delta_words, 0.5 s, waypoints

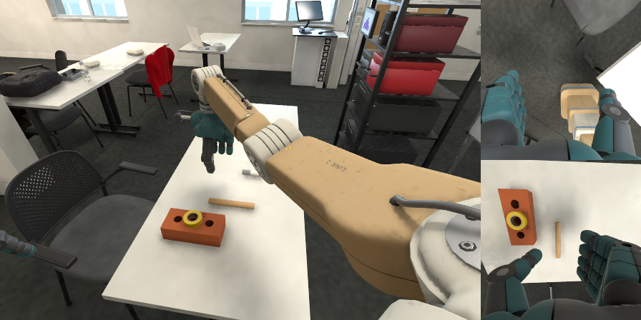R -86 495 692, 1 100 5, 16 -5 99, 75, tips 0 -53 180, 43 48 184, 14 48 184, -14 48 184, -43 48 184. L -565 499 278, 0 100 0, 81 0 59, 156, tips 0 97 180, 43 -93 183, 14 -93 183, -14 -93 183, -43 -93 183. Head -36 36. Camera 726, 0 59 80, 100 0 0

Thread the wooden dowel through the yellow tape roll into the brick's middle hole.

R right 1 down 103 near 1 close 1t500501500i500500500m500501500r500500500l500500500 L right 1 down 120 near 2 tipnear 1 tipright 1 E501500
